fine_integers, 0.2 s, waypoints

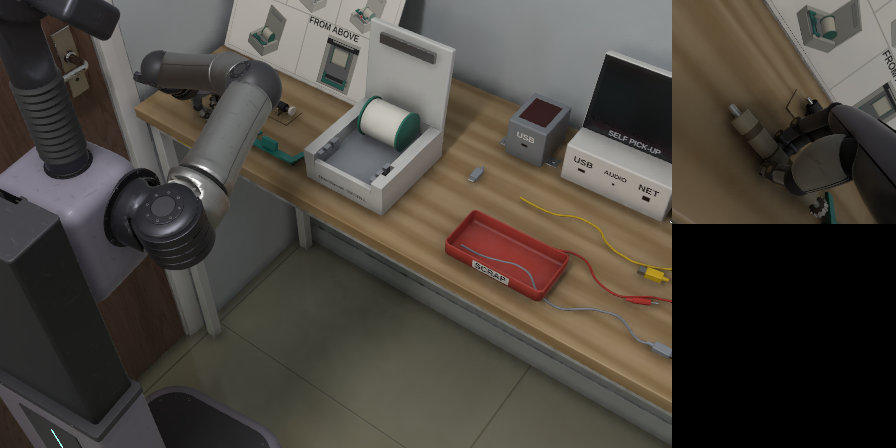R 504 142 13, -1 -6 -100, 98 -18 1, 9, tips 13 28 104, 20 50 105, 4 50 105, -8 36 47. Base. Camera -464 -795 1095, 56 38 -74, 51 -86 -5
50414,14208,1270,23841,19805,-650,912,1282,2826,10434,1955,4964,10532,429,5032,10478,-832,3585,4651,0,0,0

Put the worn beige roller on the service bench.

50399,14207,1345,23835,19809,-649,0,1482,4226,9934,1805,4164,10232,429,4432,10228,-830,3588,4643,7,6,2
